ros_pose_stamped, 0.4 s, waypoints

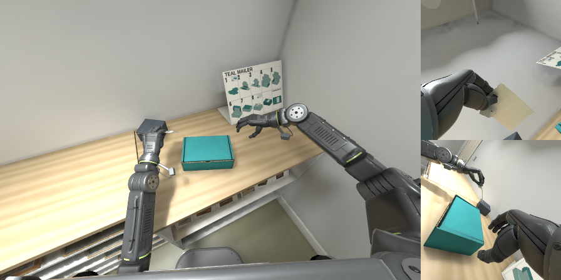R 550 -176 1013, 14 35 -92, 34 86 38, 48, tips 13 9 104, 17 69 105, 4 70 105, -11 70 102, -23 72 92. L 537 162 1047, 92 -8 -38, -38 4 -92, 0, tips 13 -38 103, 17 -44 106, 6 -44 105, -10 -39 100, -23 -40 91. Base. Head -3 48. Camera 132 -6 1444, 67 -3 -74, -5 -100 0
right_pose: {position: {x: 0.5501, y: -0.1756, z: 1.0135}, orientation: {x: 0.183, y: 0.964, z: 0.191, w: 0.036}}
right_gripper: {position: 0.0477}
right_thumb: {thumb_x: 0.0126, thumb_y: 0.0093, thumb_z: 0.1041}
right_index: {index_x: 0.0175, index_y: 0.0694, index_z: 0.1052}
right_middle: {middle_x: 0.0038, middle_y: 0.0697, middle_z: 0.1048}
right_ring: {ring_x: -0.0108, ring_y: 0.0700, ring_z: 0.1024}
right_little: {little_x: -0.0234, little_y: 0.0722, little_z: 0.0920}
left_pose: {position: {x: 0.5370, y: 0.1624, z: 1.0468}, orientation: {x: -0.560, y: 0.614, z: -0.410, w: 0.375}}
left_gripper: {position: 0.0000}
left_thumb: {thumb_x: 0.0129, thumb_y: -0.0378, thumb_z: 0.1032}
left_index: {index_x: 0.0174, index_y: -0.0445, index_z: 0.1057}
left_middle: {middle_x: 0.0059, middle_y: -0.0445, middle_z: 0.1047}
left_ring: {ring_x: -0.0103, ring_y: -0.0393, ring_z: 0.1002}
left_little: {little_x: -0.0231, little_y: -0.0404, little_z: 0.0914}
base: {forward: 0.0000, left: 0.0000, turn_left: 0.000}
head: {pan: -0.052, tilt: 0.837}

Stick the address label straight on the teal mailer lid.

right_pose: {position: {x: 0.5525, y: -0.1791, z: 1.0139}, orientation: {x: 0.171, y: 0.967, z: 0.188, w: 0.033}}
right_thumb: {thumb_x: 0.0119, thumb_y: 0.0097, thumb_z: 0.1041}
right_index: {index_x: 0.0175, index_y: 0.0693, index_z: 0.1052}
right_middle: {middle_x: 0.0038, middle_y: 0.0692, middle_z: 0.1048}
right_ring: {ring_x: -0.0108, ring_y: 0.0699, ring_z: 0.1024}
right_little: {little_x: -0.0230, little_y: 0.0725, little_z: 0.0916}
left_pose: {position: {x: 0.5352, y: 0.1575, z: 1.0473}, orientation: {x: -0.560, y: 0.613, z: -0.411, w: 0.376}}
left_thumb: {thumb_x: 0.0147, thumb_y: -0.0625, thumb_z: 0.0895}
left_index: {index_x: 0.0160, index_y: -0.0246, index_z: 0.0956}
left_middle: {middle_x: 0.0041, middle_y: -0.0360, middle_z: 0.1001}
left_ring: {ring_x: -0.0102, ring_y: -0.0391, ring_z: 0.1001}
left_little: {little_x: -0.0231, little_y: -0.0410, little_z: 0.0913}
base: {forward: 0.0000, left: 0.0002, turn_left: 0.000}
head: {pan: -0.055, tilt: 0.837}
